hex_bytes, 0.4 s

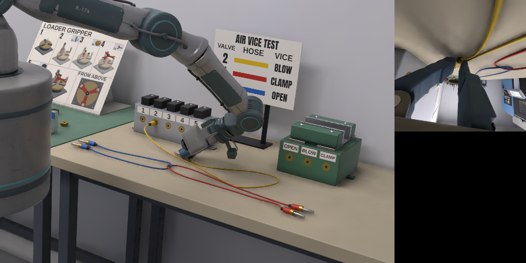R 16 588 1722, -67 64 38, -55 -9 -83, 12. Camera 607, 3 29 96, 100 -9 0

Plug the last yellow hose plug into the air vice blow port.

7DE8037D97FB808803EA1
